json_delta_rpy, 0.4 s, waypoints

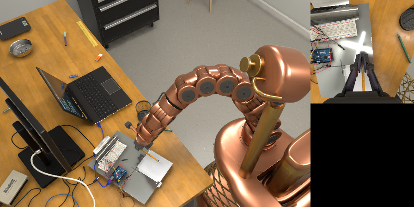R 335 490 94, 32 11 -94, 32 -95 0, 7. Camera -317 737 1356, 52 -29 -80, -55 -83 -6

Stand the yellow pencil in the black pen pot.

{"arm": {"position": {"x": 89.7, "y": -55.6, "z": 85.5}, "rotation": {"roll": 1.9, "pitch": -23.9, "yaw": -12.2}, "grip": 0.00}}
